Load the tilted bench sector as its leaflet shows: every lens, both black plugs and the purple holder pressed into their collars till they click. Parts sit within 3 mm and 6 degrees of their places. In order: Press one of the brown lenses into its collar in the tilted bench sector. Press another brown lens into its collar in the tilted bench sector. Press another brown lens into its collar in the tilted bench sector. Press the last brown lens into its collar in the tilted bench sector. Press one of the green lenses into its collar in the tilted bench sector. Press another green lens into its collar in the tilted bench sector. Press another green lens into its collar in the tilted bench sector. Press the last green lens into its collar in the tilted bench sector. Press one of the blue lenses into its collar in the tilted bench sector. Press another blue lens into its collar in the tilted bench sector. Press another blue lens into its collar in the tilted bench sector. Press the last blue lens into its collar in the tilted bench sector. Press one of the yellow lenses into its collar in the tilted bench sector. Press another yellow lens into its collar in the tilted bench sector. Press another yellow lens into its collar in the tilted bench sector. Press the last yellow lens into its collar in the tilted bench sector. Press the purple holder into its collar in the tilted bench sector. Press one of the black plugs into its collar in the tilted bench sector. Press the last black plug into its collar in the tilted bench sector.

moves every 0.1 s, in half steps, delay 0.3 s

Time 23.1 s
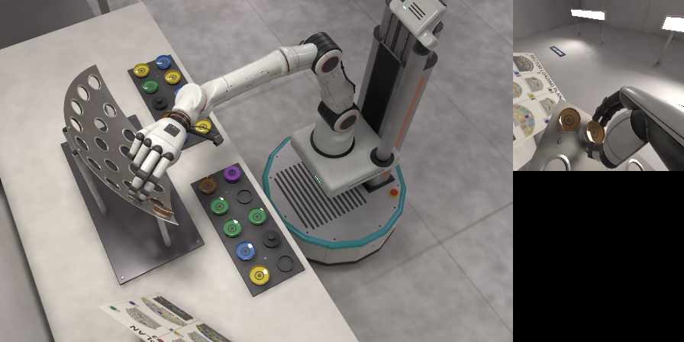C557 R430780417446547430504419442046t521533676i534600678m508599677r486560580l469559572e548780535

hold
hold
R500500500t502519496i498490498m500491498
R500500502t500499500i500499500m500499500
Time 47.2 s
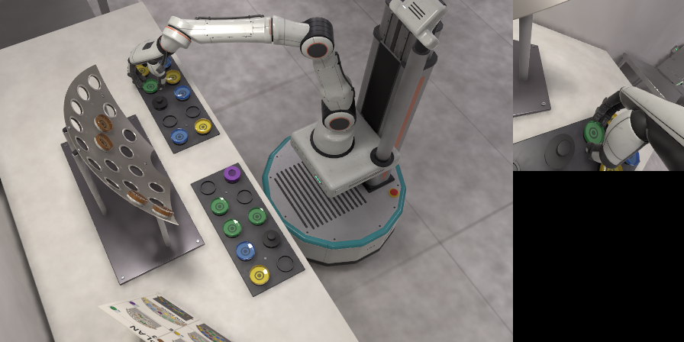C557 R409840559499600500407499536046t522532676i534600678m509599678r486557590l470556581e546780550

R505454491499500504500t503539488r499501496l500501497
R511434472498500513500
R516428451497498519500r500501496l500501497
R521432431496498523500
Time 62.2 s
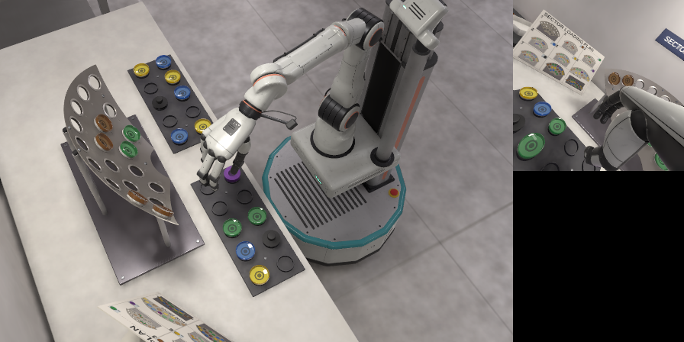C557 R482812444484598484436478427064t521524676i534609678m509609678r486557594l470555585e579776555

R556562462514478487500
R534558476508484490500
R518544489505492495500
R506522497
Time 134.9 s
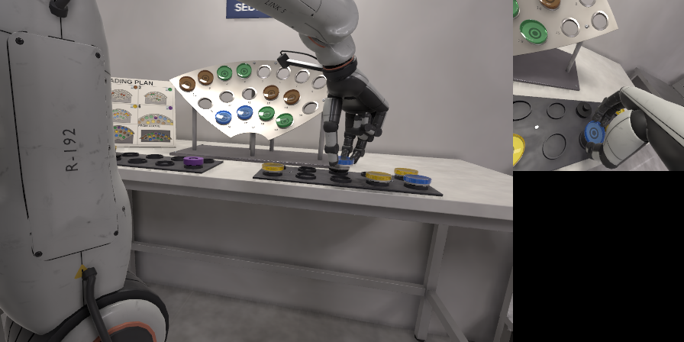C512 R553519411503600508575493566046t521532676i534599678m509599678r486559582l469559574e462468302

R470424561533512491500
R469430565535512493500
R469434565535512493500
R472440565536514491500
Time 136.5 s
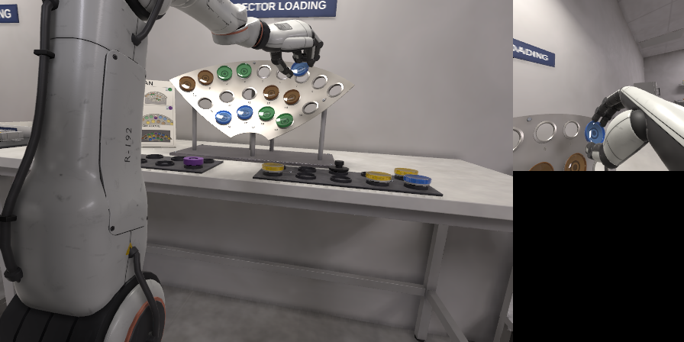C512 R533464479539550577580440499046t521532676i535599678m509599678r486560580l469559572e468470328

hold
hold
hold
hold
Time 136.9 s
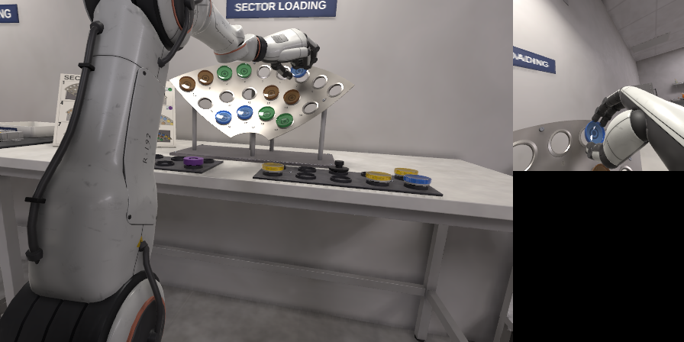C512 R534465489542543579578438492046t521532676i535599678m509599678r486560580l469559572e469473336

Rt505538488i496481495
hold
R503498497
hold
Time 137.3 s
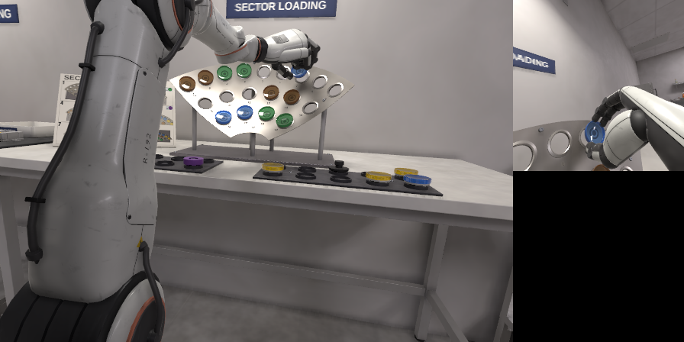C512 R534465488542543580578438492046t521532676i534599678m508599678r486560580l469559572e469473335

hold
hold
R502502504
R504508514
R507510516t502538489m500482494
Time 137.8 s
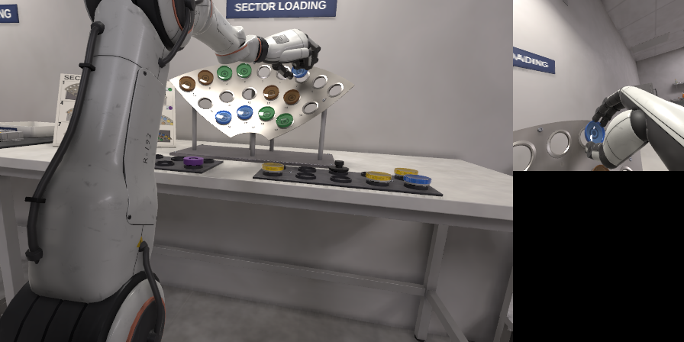C512 R535465488542543580578438492046t522532676i533599678m508599678r486560580l469559572e469473335

R507506514
R507504511
R505504509
R506502508
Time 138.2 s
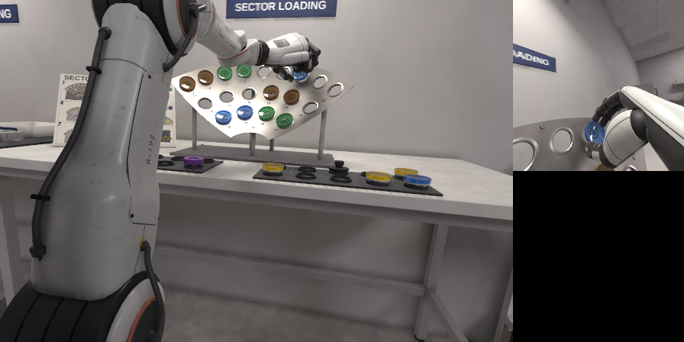C512 R536467492543543579578438492046t522532676i533599678m508599678r486560580l469559572e469474338

R505504507
R505502504
hold
hold
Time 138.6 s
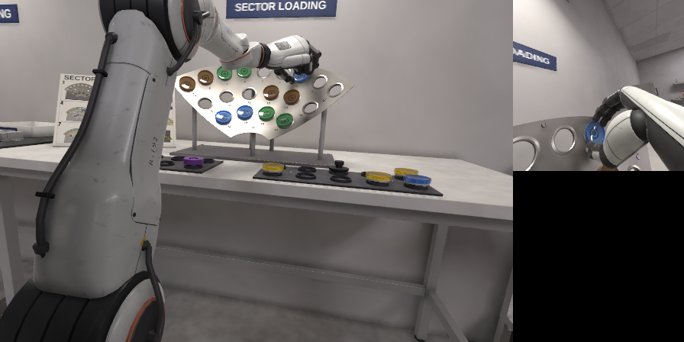C512 R537468494542543580578438492046t521532676i533599678m508600678r486560580l469559572e470475341

R502502501t501520496i499490498m500491497
R501500498t500499500i500499500m500499500
Ri500501500m500501500
Rt500499500i500502500m500502500
Rt500499500i500502500m500502500
Rt500498500i500502500m500502500
Rt500496500i500504500m500504500r500500504l501497503
R499498494t500496500r500499505l501497504
R494490479497500500500t500492500i500505500m501505500r500499504l501498508
R488482459496500502500t500495500r500496506l500499506
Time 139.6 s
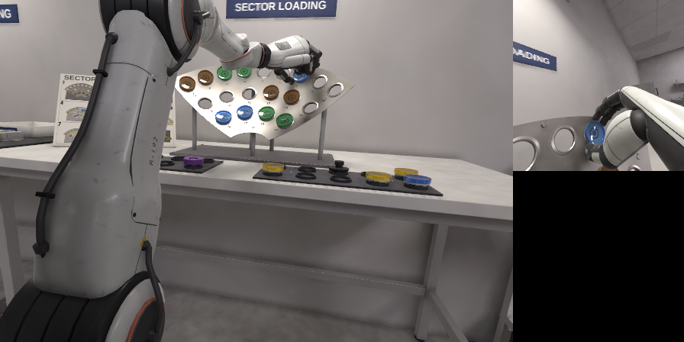C512 R537468494542543580578438492052t521529676i534602678m508603678r486560580l469559572e470475341

R494480432492502506500t500498500r500497506l500499503
R509490414485502508500t500501500i500501500r500498505l500500502
R526502407481500510500r500500503l501500502
R538514407480500512500r500500503l501500502
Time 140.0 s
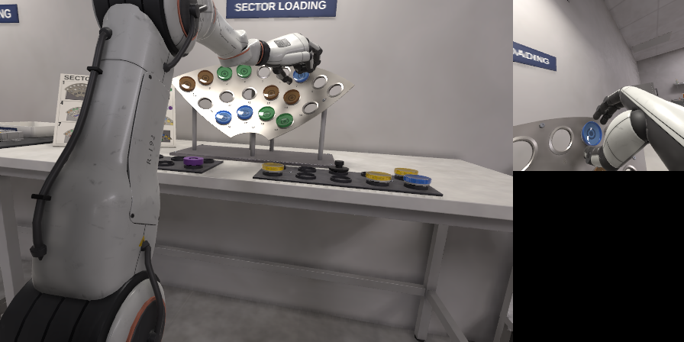C512 R535466490542545579578438493064t521523676i534608678m509608678r486558586l469556580e469473337

R544520412477500512500l501500502
R550524414476500514500r500501502l500500502
R552526419474502515500
R555532421473502514500
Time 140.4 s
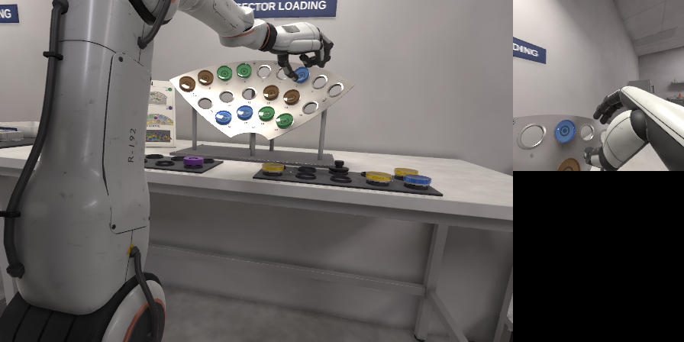C512 R541469468539559571583444501064t521523676i534609678m509609678r486556592l470556583e467468318

R554534425473502514500
R557534425472502515500
R557536428472502515500l501500500
R557540428473502514500
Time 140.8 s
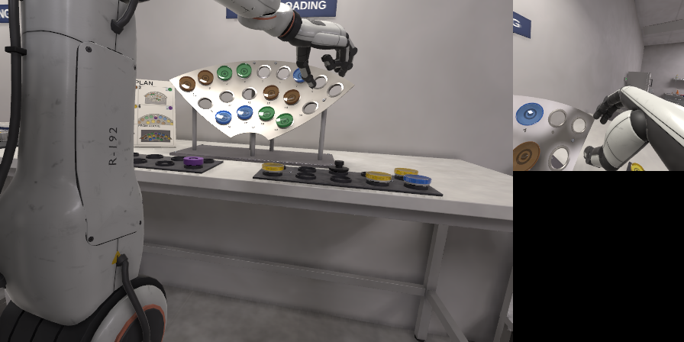C512 R551475452533573561588453509064t521524676i534609678m509609678r486557594l469556584e467468312

R558544431473502514500
R559544432473502514500
R559546435473502514500
R558548436473502514500
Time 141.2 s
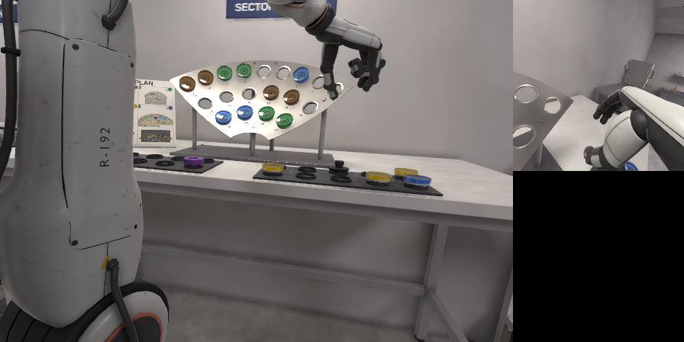C512 R565486433523588542593467517064t521524676i534609678m509609678r486557594l470556584e468468312

R560552438474500512500
R558556439475500511500
R556558442477502512500
R552562444478502511500
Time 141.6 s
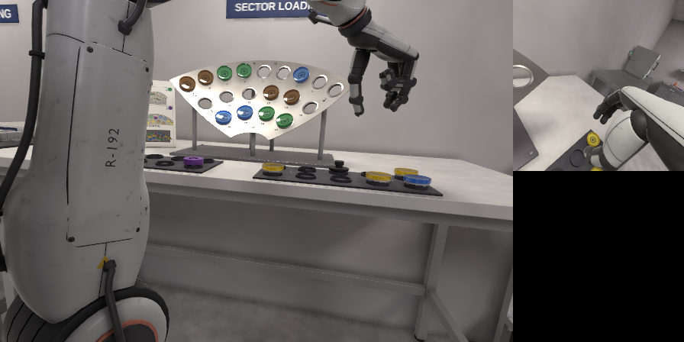C512 R576496420514596526596480521064t521524676i534609678m509609678r486557594l470556584e472468315

R549566450480502509500
R540568458484502507500
R526558472489500504500
R510542488494500501500
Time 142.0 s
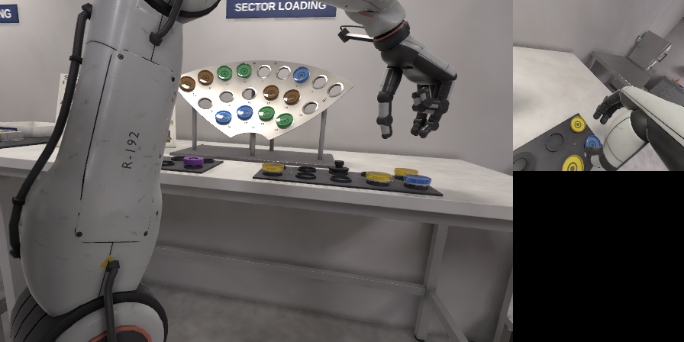C512 R588509407505599509597493524064t521524676i534609678m509609678r486557594l470556584e480470320

R501520496
R498506499
hold
hold
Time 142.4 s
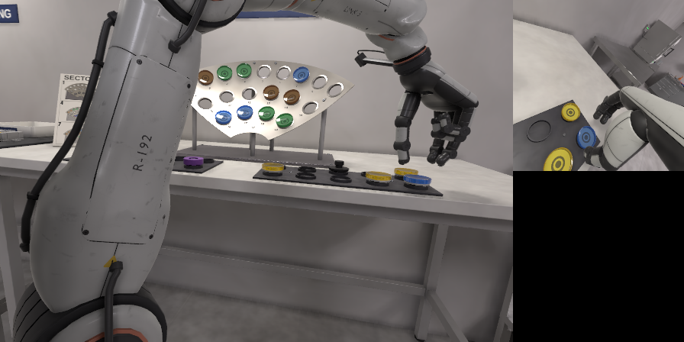C512 R595522400500600501597500524064t521524676i534609678m509609678r486557594l470556584e484471322

hold
R500498500499500502500
R498506499
R498518499
R498526499t500505500i500495500m500495500
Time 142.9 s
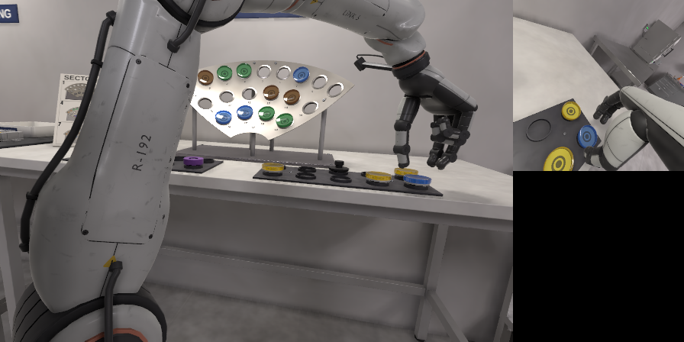C512 R595523400501600500597499523064t521524676i534609678m509609678r486557594l470556584e484471322

R497530500
R497526500t500505500i500494500m500495500
R498522499t500504500i500494500m500495500
R498512499i500494500m500495500
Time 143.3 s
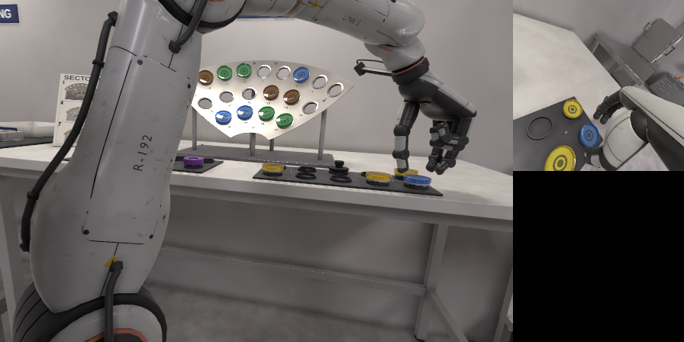C512 R595527400500600500597500523062t521525676i534608678m509608678r486557594l470556584e484471322

Rt500499500i500499500m500495500
R498500499t499500500i500499500m500499500
Rt501515497i499493498m500494498r500500498l500500499
Rt502530493i498485496m500488495r500500496l500500496
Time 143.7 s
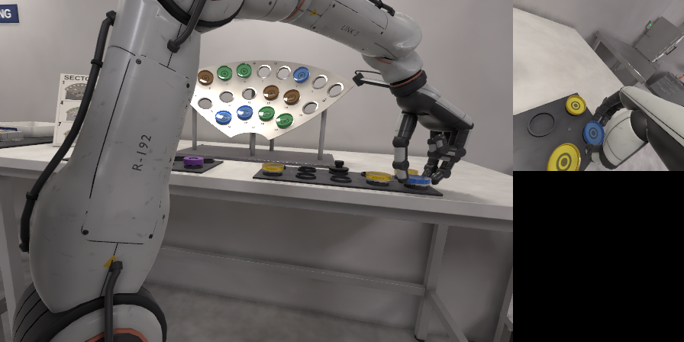C512 R594532400500600500597500523050t521529677i534600678m509601678r486557594l470556584e484471322

Rt504539489i498480495m499483494r500500496l501500496
Rm499483494r500500496l501501496
Rt504538489i497480495m499482494r500500496l501501496
Rr500500496
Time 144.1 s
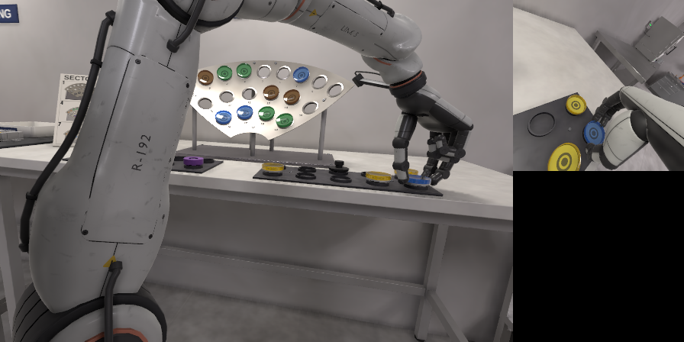C512 R594532400500600500597500523047t521531676i534599678m509599678r486557592l470556583e484471322

Rr500501496l500501497
Rm500483494r499501496l500501497
R497496500
Rr499501497l500501497
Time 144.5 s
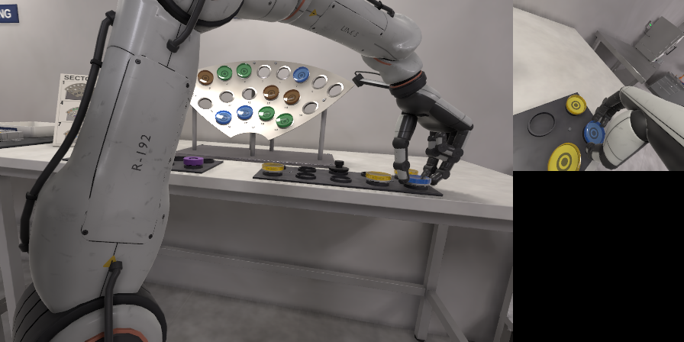C512 R594532400500600500597500523046t521531676i534599678m508598677r486557586l470557577e484471322

hold
Rr500502498l500501498
hold
R498494499
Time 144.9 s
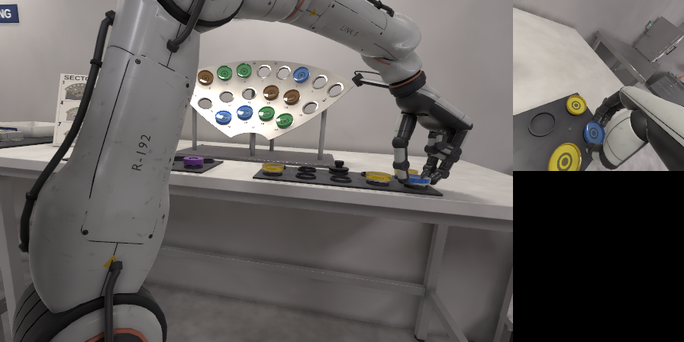C512 R594532400500600500597500523046t521531676i534599678m509598677r486558582l469558574e483471322

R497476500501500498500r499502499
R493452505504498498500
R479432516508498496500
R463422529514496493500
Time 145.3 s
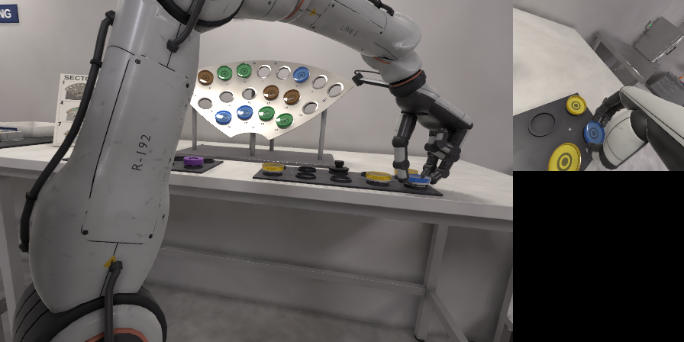C512 R594531400500600500597500523046t521531676i534599678m509598677r486560580l469559572e483471322

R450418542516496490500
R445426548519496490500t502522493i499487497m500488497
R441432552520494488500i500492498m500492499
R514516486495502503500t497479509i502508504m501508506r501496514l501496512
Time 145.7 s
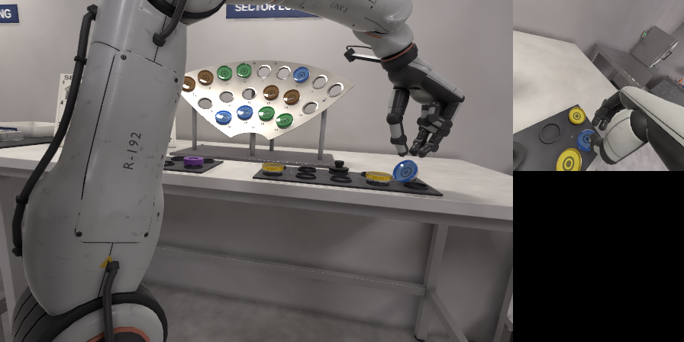C512 R589516405504600508597494525001t524561669i532582674m508584673r485561580l469559572e480470319

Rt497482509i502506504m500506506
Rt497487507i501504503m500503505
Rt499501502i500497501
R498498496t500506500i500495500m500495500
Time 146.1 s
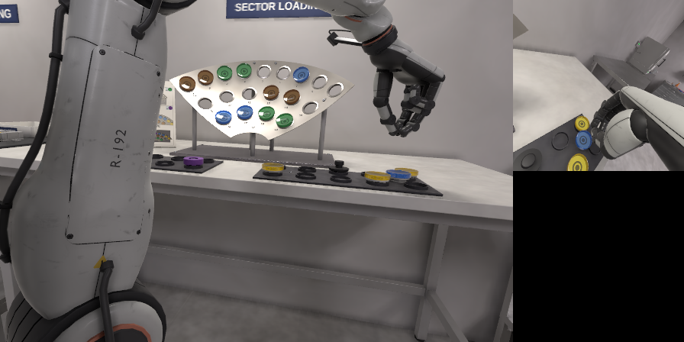C512 R586513408506599510596492525013t522551675i533586677m509585677r486557591l469555582e478469318

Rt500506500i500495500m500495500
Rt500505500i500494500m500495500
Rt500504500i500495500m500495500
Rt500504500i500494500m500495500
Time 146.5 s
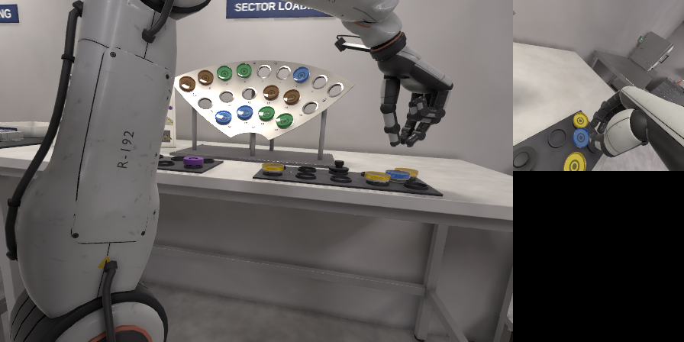C512 R586512408506599510596491525007t521553676i534582678m509580678r486557594l470555584e477469318

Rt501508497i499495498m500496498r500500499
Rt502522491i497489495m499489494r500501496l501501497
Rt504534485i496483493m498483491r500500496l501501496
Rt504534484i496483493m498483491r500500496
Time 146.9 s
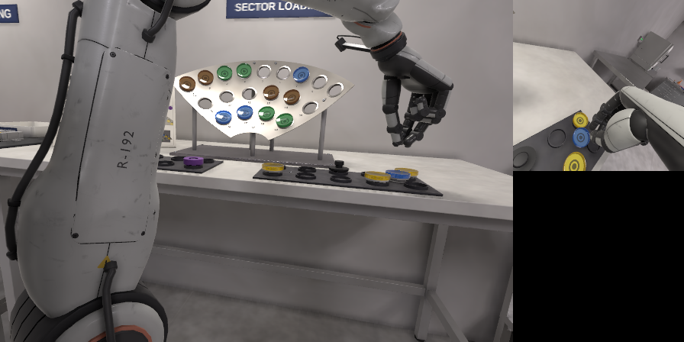C512 R586512408506599510596491525000t521558677i534575678m509574678r486557594l470555584e477469318

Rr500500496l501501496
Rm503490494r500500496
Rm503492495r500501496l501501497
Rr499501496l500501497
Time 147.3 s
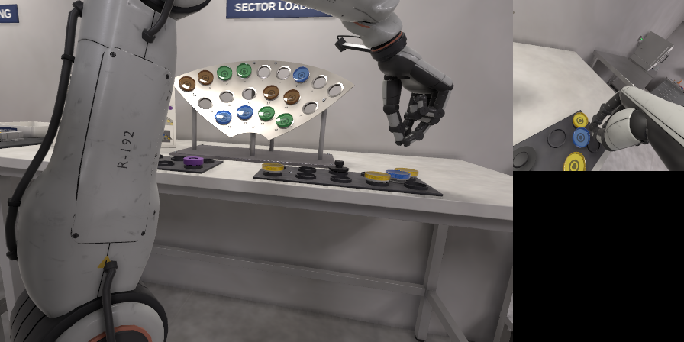C512 R586512408506599510596491525000t521566674i534574678m504565674r486557589l470556580e477469318

R503504505500502500500t503523489i497486494m500495496r499500498l500500498
R511510515500508500500t500497498i500507500m501513501r500499503l500499502
R516514518499516502500t499470502i500526500m502529504r500499506l501498506
R513512516497524503500t499460504i500530501m501534505l500499504
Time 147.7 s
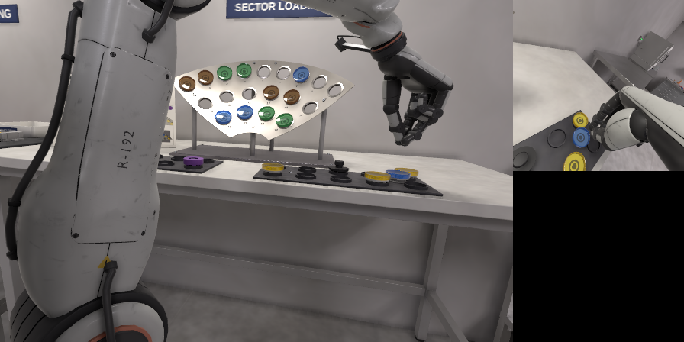C512 R586512408506599510597491525000t523566674i534575678m507566674r486558583l470558575e478469319

R510508513495530503500t498463504i500523500m501523503r500500503l500499502
R508506512495532503500i500510500m501516500r500500503l500500503
R505506509496532505500r500500503
R500506503496532505500r500500503
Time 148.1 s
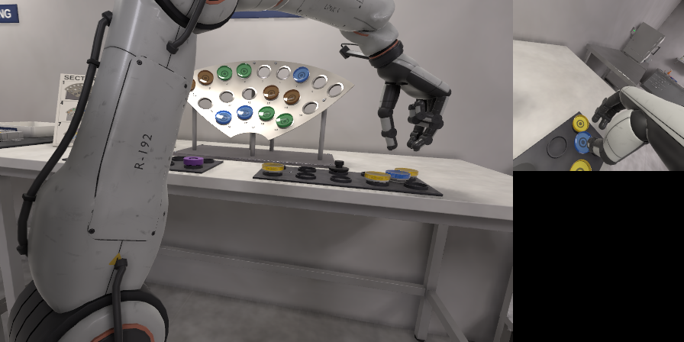C512 R589515412506599509599493511044t522535677i534603679m508598678r486557589l470556580e482471323

R495508496495532503500r500501502l500500502
R495510493495534503500
R495512493495532506500
R495516493495532506500l501500500
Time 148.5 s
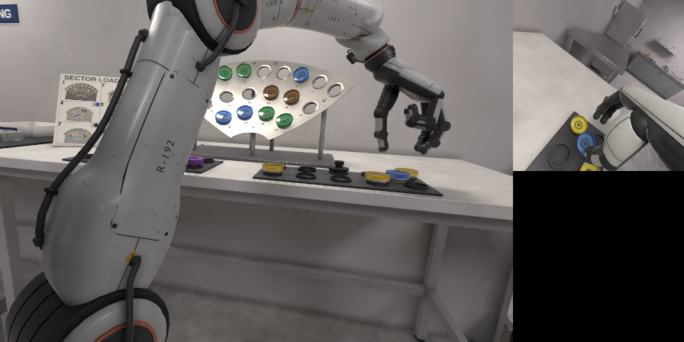C512 R590517413504600505599497486064t521523677i534608679m509609678r486556593l470556583e487475332

R497520495496528505500
R495522496496520505500
R497518497496510502500
R500508497
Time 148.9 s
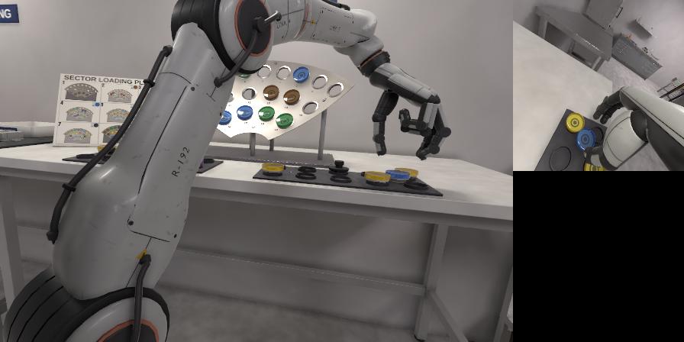C512 R589520412502600502591499460064t521523677i534608679m509609678r486557594l470556585e492480341

R498502496499500502500
hold
R498498499
hold
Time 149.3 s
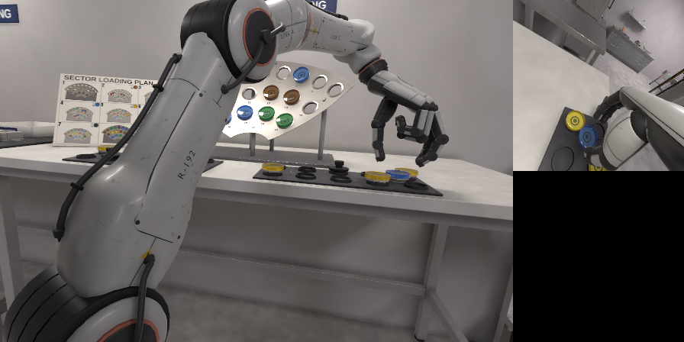C512 R589523411501600500589499455064t521523677i534608679m509609678r486557594l470556584e493481342

R498506499
R497518500
R496526502t500506500i500493500m500495500
R496528499
R498524499t500506500i499493500m500495500
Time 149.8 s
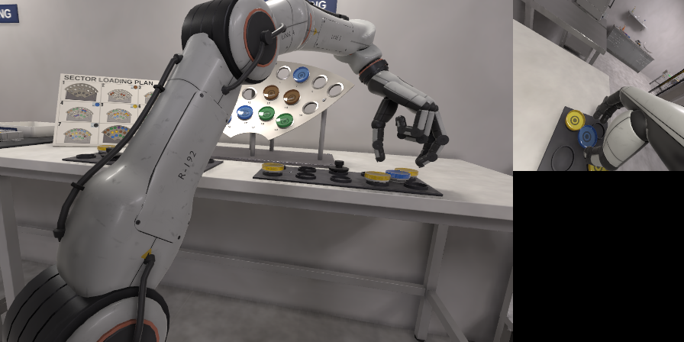C512 R589525411500600500590500455064t521523677i534608679m509609678r486557594l470556584e493481342

R498520499t500505500i499493500m500495500
R498512499t500505500i500498500m500495500
Rt500500499i500499499m500495500
Rt500502499i500496499m500499500
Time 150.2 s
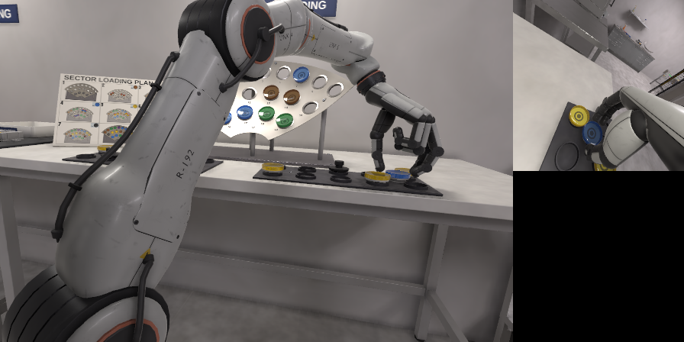C512 R589530412500600500590500455051t521529677i534601679m509603678r486557594l470556584e493480342

Rt501516497i499489498m500494498r500500498l500500498
Rt503532493i498483497m499488496r500500496l500500496
Rt504542488i497479495m499483494r500500496
Ri497479494r500500496l501501496
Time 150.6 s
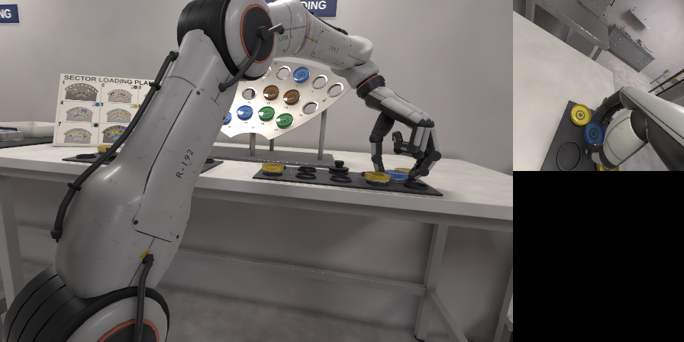C512 R588532412500600500590500455050t521529677i534600678m509600678r486557594l470556584e493480342

Ri497477494m500482494r500500496l501501496
Rr499500496
R498486499r499501496l500501497
R494464501503498497500r500501496l500501497
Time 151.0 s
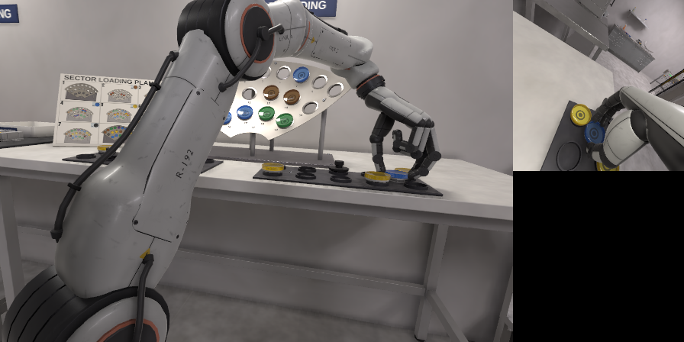C512 R589532412500600500590500455046t520532677i534598679m509599678r486557588l470557579e493480342

R485440508506494492500
R468420520510488488500t505540488r500501497l500501497
R455414533513484485500
R444416542517482483500r499502498l500501498
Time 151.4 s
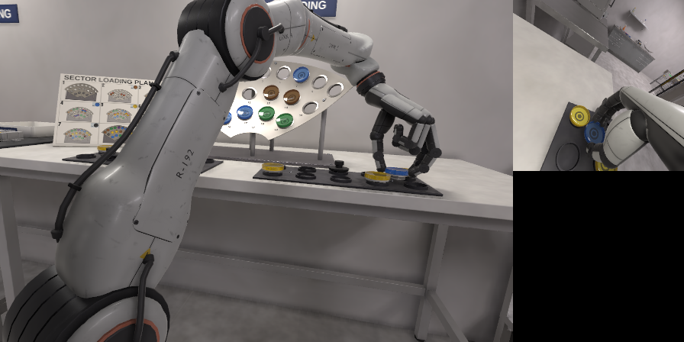C512 R588529412501600500590499456046t520532677i534598679m509599678r486558584l470558576e492480341

R439424548518480481500
R435428550519480480500
R434432552521478478500r500502499
R435438553521478478500
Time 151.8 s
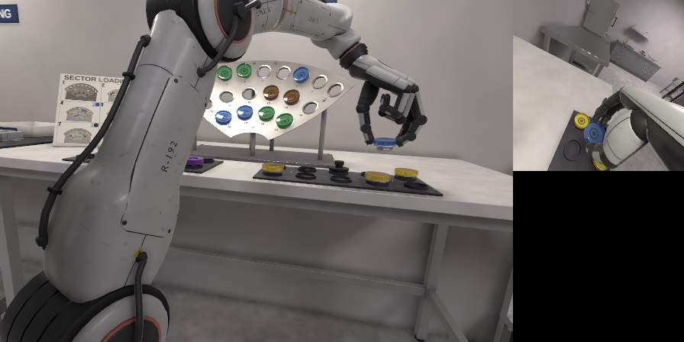C512 R578509421513598512594492467046t521532677i534598679m509599678r486559580l469559573e482474334

R437444551521478478500
R437446554521478478500
R437446554524476478500
R438450555522476479500
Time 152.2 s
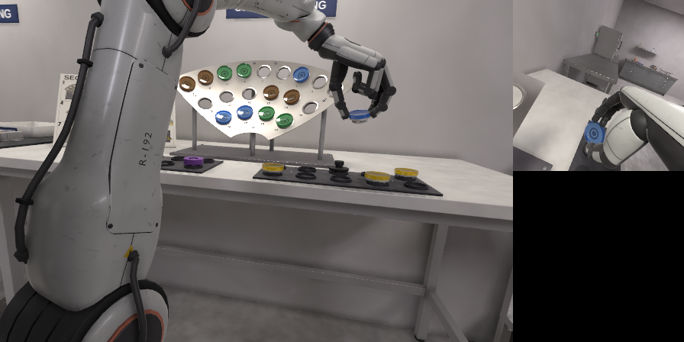C512 R566496432525593527596481479046t521532677i534598679m509599678r486561580l469559572e475471327

R440454554521478478500
R439454558522476477500
R442456561522476479500
R440456562522476479500
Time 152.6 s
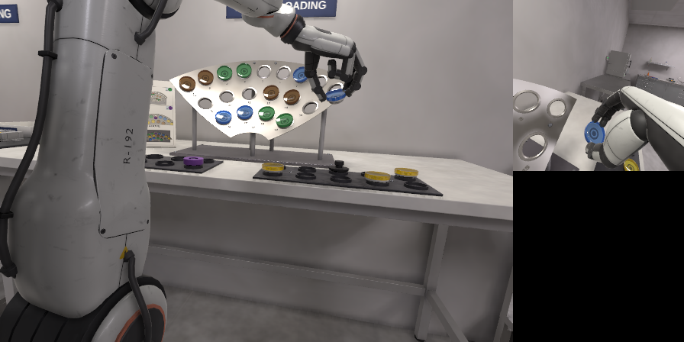C512 R553484445533583545594467492046t521532677i534598679m509599678r486561580l469559572e469469319

R439460567521476478500
R440460569521478478500
R440462575521478478500
R445466579519478480500
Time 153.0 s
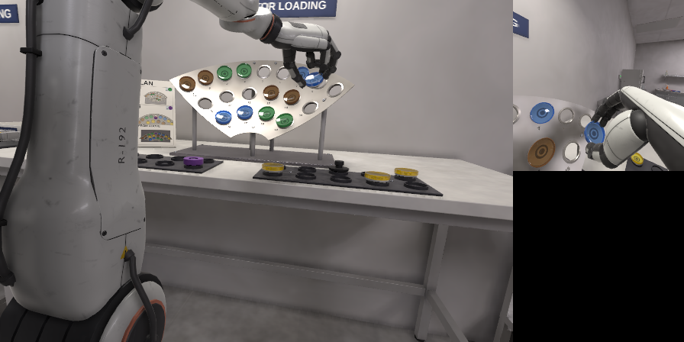C512 R540473460537568563588452501046t521532677i534598679m509599678r486561580l469559572e467468316

R452472583520480483500
R458478585518482484500t506540487i497477493
R473490576514486486500
R491500560510492491500
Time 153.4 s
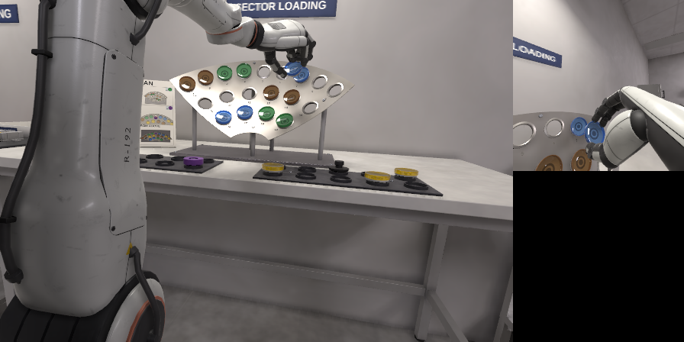C512 R526464477535553577578438507046t521532677i534598679m509599678r486561580l469559572e467469321

R503504537
R505502512504498498500
R504498498
hold
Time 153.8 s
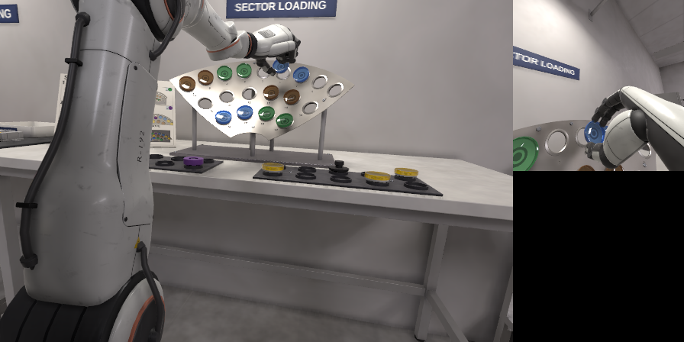C512 R520462495532542585570430509045t521532676i535598679m509599678r486561580l469559572e468472334

hold
hold
hold
R503498497
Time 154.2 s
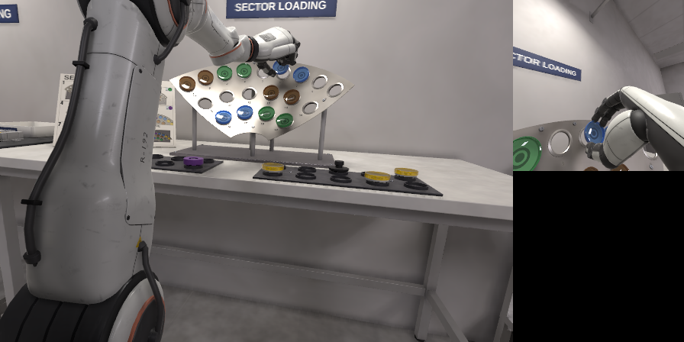C512 R520462496531541586570429508045t521532676i535598679m509599678r486561580l469559572e468472334

hold
R503496497
hold
hold
R503502505
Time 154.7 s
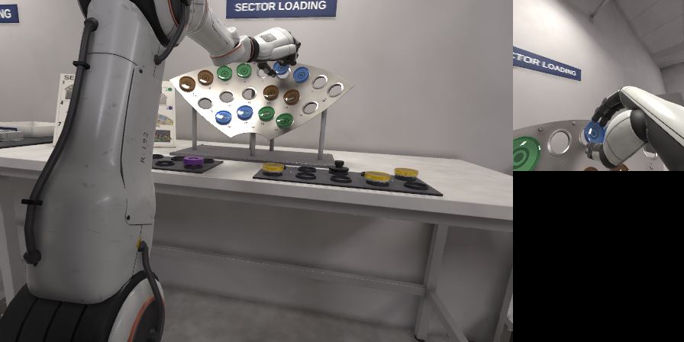C512 R520462496531541586570429508045t521532676i535598679m509599678r486561580l469559572e468472334

R505506512503500500500
R506508515
R507506514
R507506514
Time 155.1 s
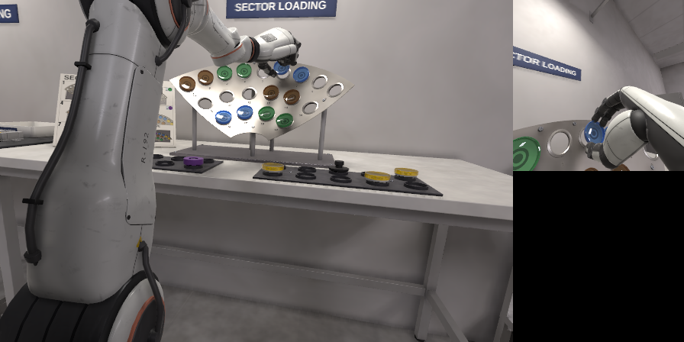C512 R521463497531541586570429508045t521532676i535598679m509599678r486561580l469559572e468472334

R505504509
R504502508
R505502507
R505502504
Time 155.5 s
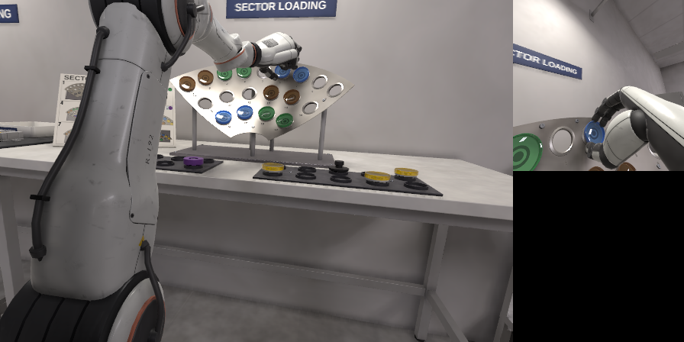C512 R522465501531540586570429508045t522532676i535598679m509599678r486561580l469559572e469474339

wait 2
R503500500t503521496i498489497m500491497
R501500498t499500500i500499500m500499500
Rt500499500i500501500m500501500
R501500498t500499500i500501500m500501500
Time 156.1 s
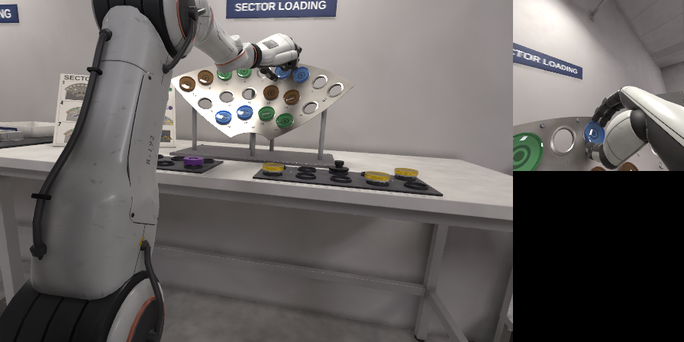C512 R522465502531540586570429508046t522531676i535598679m509598678r486561580l469559572e469474339

Rt500499500i500502500m500502500
Rt500498500i500502500m500503500
Rt500495500i499507500m500506500r500497504l501498504
Rt500496500i499505499m500504500r500496505l500498505
R501498496r500496506l501496506
R495490478500500500500t499494500i500504500m500504500r500499507l501499506
R493482455496500502500t499494500i500503500r500500506l501499505
